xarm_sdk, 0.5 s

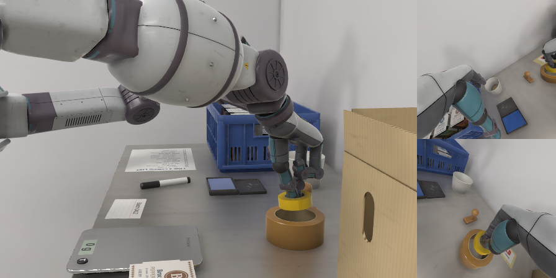R 844 -190 94, 3 1 -100, 86 50 3, 0, tips 21 51 152, 25 64 155, 8 54 88. L 753 133 278, 0 0 -100, -100 0 0, 119, tips 21 13 152, 30 -130 154, 6 -130 154. Camera 611 -990 361, 9 98 -20, 100 -9 -1
right.set_servo_cartesian([843.8, -190.2, 94.0, 178.0, 0.3, 120.3])
right.set_gripper_position(0)
right.move_thumb(21.1, 50.8, 152.4)
right.move_index(25.0, 64.2, 154.9)
right.move_middle(8.5, 54.3, 87.8)
left.set_servo_cartesian([752.9, 132.8, 278.4, -180.0, 0.0, -90.0])
left.set_gripper_position(850)
left.move_thumb(21.4, 13.5, 151.9)
left.move_index(29.9, -129.6, 153.6)
left.move_middle(5.8, -130.1, 154.5)

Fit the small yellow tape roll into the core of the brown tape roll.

right.set_servo_cartesian([848.7, -188.7, 62.0, 178.0, 0.3, 120.3])
right.move_thumb(21.5, 52.6, 152.7)
right.move_index(25.4, 60.9, 154.0)
right.move_middle(8.5, 54.4, 87.4)
left.set_servo_cartesian([753.3, 132.5, 278.0, -180.0, 0.0, -90.0])
